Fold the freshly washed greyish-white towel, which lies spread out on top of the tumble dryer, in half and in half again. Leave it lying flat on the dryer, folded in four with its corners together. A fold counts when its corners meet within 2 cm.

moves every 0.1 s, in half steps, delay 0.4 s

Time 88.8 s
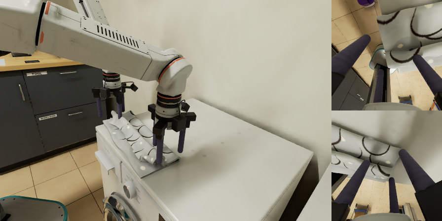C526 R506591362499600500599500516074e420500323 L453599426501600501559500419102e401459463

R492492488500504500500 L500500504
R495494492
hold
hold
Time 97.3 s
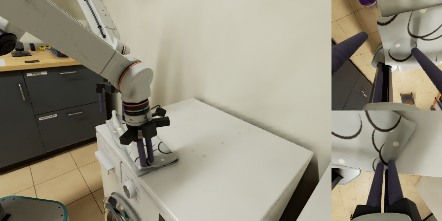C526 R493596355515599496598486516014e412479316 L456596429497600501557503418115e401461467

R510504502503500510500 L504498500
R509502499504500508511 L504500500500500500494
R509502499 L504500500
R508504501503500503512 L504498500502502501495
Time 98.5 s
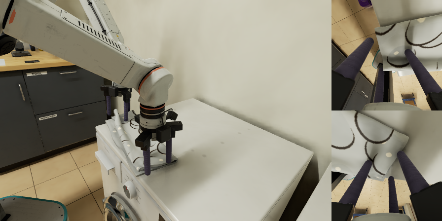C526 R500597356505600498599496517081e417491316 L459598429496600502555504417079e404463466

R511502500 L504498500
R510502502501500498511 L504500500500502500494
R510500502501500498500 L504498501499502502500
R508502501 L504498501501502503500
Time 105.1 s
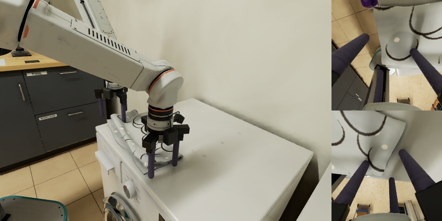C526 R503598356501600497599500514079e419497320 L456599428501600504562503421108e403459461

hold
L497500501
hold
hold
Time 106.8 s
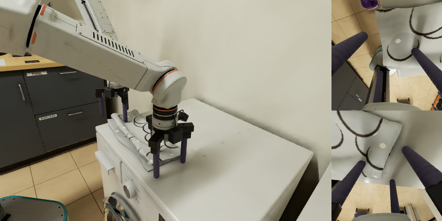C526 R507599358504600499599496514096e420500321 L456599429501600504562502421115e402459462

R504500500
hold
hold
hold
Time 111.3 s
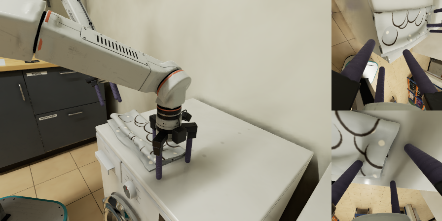C526 R509599359504600500599496514108e421502322 L451584432539580454550440438076e370458493

hold
Le512492485
hold
Le513492483
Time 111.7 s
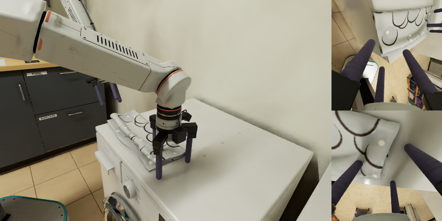C526 R509599359504600500599496514108e421503322 L451584432538580454550440438076e371457491

hold
Le513492481
Le515490476
Le515490476
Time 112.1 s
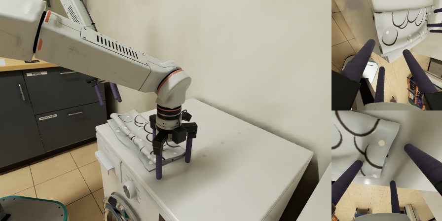C526 R509599359504600500599496514108e421502322 L451584432539580454550440438076e372455488

Le515490478
Le515490476
Le515490471
Le516490468
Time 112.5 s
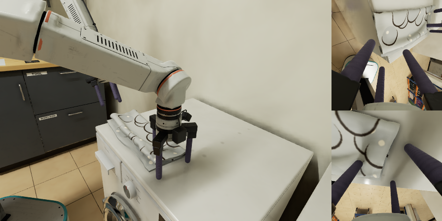C526 R509599359504600500599496514108e421502322 L451584432538580454550440438076e374453484

Le520488465
Le521488461
Le520488458
Le521490455
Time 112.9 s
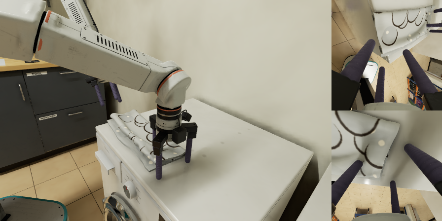C526 R509599359504600500599496514107e421503322 L451584432539580454550440438076e376450478

Le524490451
Le526490448
Le525492445
Le525496445
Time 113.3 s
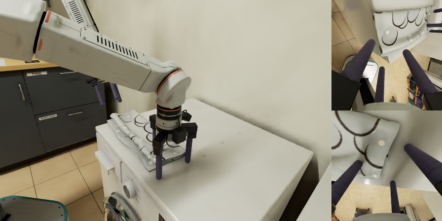C526 R509599359504600500599496514107e421503322 L451584432539580454550440438076e379447469

Le523498443
L498498499500500500494e524500441
L496496499493500495500e518506487
L494492500482500485492
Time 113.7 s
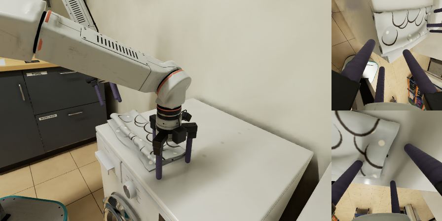C526 R509599359504600500599496514108e421502322 L451584432538580454550440438076e383444457

L491494501474498478500e499528600
R497500501 L493494502472500477500
L496494499474500478500
L498498495473500479497
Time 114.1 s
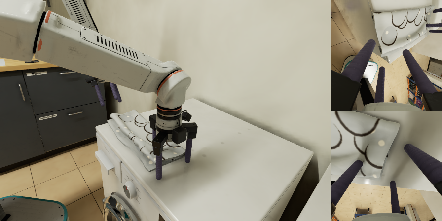C526 R509599358504600500599496514108e421502322 L451584432541577451548436440068e385445456

L496500494473500479507
L497500497475500480500
L496502499477500481500
L497502497477500481497
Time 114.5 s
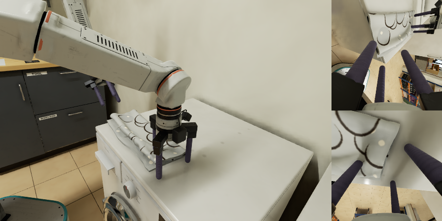C526 R509599359504600499599496514108e421503322 L450583432553557437536418456065e385455478

L497502497478500483500
L496504499480500484500
L496504499482500485500e502566546
L498504499484500486500
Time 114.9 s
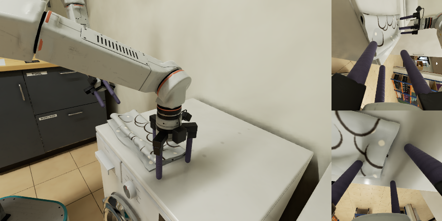C526 R509599359504600500599496514108e421503322 L450584432560536428523407472065e385469496

L499504497485500488500
L499504497487500489503
L497502497492500493500
hold
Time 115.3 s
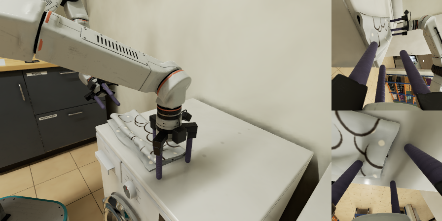C526 R509599359504600500599496514108e421503322 L449585432563518424511402486062e384483506

L498498499500500500495
L498498499
hold
hold
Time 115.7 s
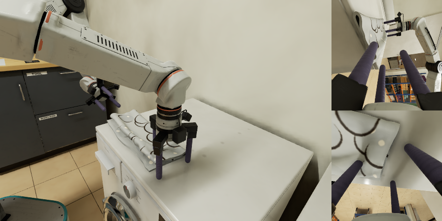C526 R509599359504600499599496514108e421503322 L449586432564507423504400494065e383491511

hold
L501494496500496500515
L504490495500492500535
L505488493500490500500
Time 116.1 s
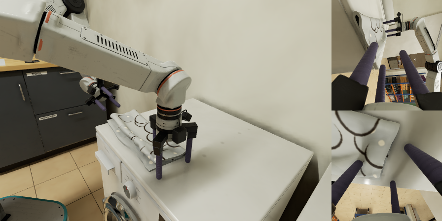C526 R509599359504600500599496514108e421503322 L449586432564507423504400494060e383491511

L507486494500488500540
L508484495500486500539
L508486496500486500500
L504492495500488500500
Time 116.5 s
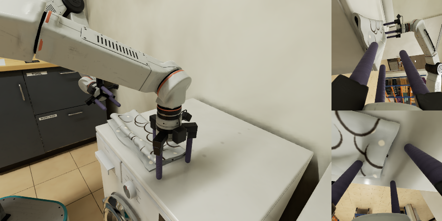C526 R509599359504600500599496514108e421503322 L450585431567507427505400495077e382491511

L505498493500490500500
L505500491
L506498489
L507498488
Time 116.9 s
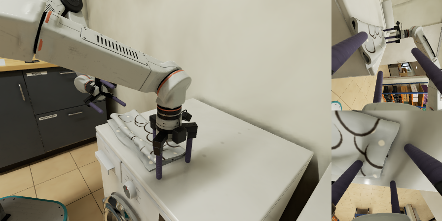C526 R509599359504600500599496514108e421503322 L452582431574507434506400495116e380491513

L507500486
L509498486
L510494485
L511490483
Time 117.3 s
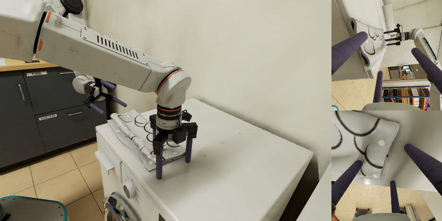C526 R509599359504600500599496514108e421503322 L454583428576507435506400496116e380494513

L511486483
L513484481e514496492
L513486481
L507490488
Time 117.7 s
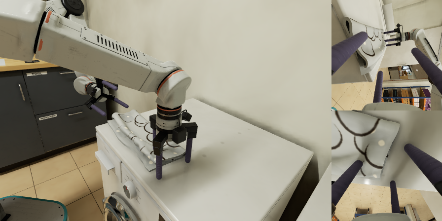C526 R509599359504600500599496514108e421503322 L457582425576507435506400496116e381495513

L500496496
hold
hold
L502498494
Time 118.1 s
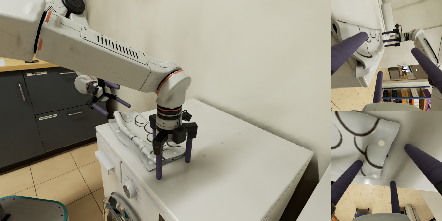C526 R509599359504600500599496514108e421502322 L460580422576508435506400495116e383494512

L508496490
L511496489
L509498486502498501500
L512498485
L513496481
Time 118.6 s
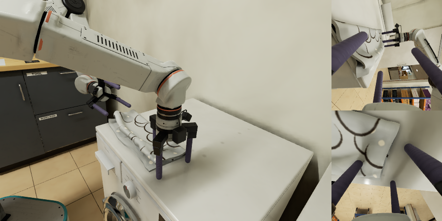C526 R509599359504600500599496514108e421502322 L460580421576507435506400495116e384495512

L513496481
L516496480502498501500
L518498481
L518498479501496503500
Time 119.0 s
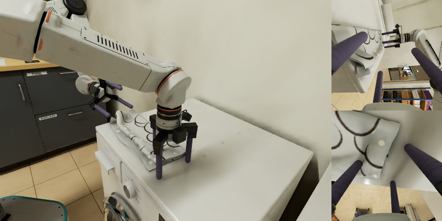C526 R509599359504600500599496514108e421502322 L463579419576508436506400495116e386496511

L521496478
L520496475502496501500
L520496475502494501500
L515496478502494501500
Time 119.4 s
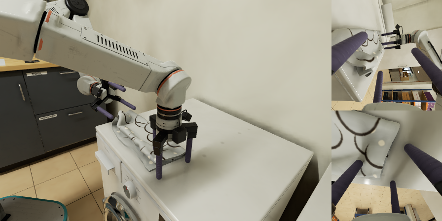C526 R509599359504600500599496514108e421502322 L468579415577509437507400494116e391497509

L508496479502492501500
L503496480499490502500
L502498484499490502500
L501498485502488501500
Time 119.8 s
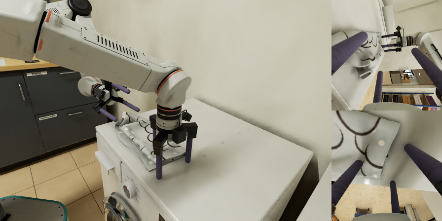C526 R509599359504600500599496514108e421502322 L473579410579510440508401494116e396497505

L499498485502488501500
L499498487500490500500
L499498487500490500500
L497500486500490500500e517516489
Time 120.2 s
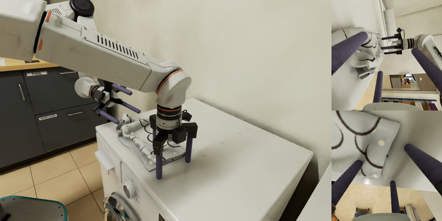C526 R509599359504600500599496514108e421502322 L474579406584512446510401494116e400499502

L494500481499494502500e500548513
L494500483499496502500e478580541
L499496497500494500500e462592550
L499496502501496498500e461582541
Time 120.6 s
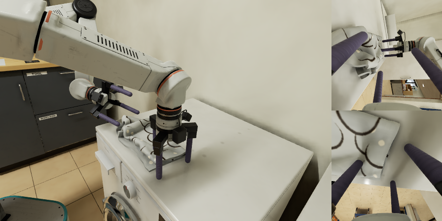C526 R509599359504600500599496514108e421503322 L474579403588512453511401494116e404501500

L496496499501498498500e467570531
Re500506504 L498496499e470560523
Re503514497 Le471554519
L497498501501500498500e474548514
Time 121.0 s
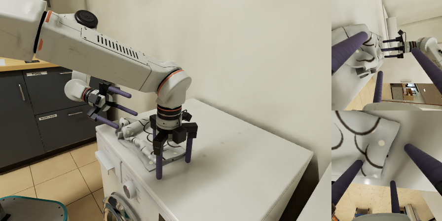C526 R509599359504600499599496514107e420503322 L474579401590513458512401495116e397519509

R497502497
L498498499500500500500
hold
hold
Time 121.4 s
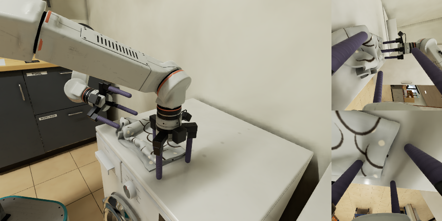C526 R509599359504600500599496514107e421503321 L474579401590513459511401495116e391531513

hold
hold
L498498499500502500500
L499500502500504500500
L499500504500506500500
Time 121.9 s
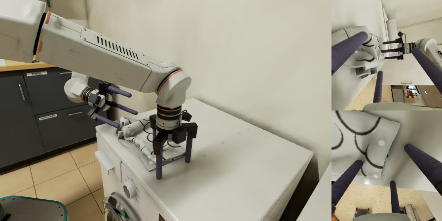C526 R509599359504600500599496514107e421503321 L474579401590513459511401494116e390531514

L499498504500508500500
L498498506501508498500
L498498506500510500500
L499498508500512500500
L498500510501510498500
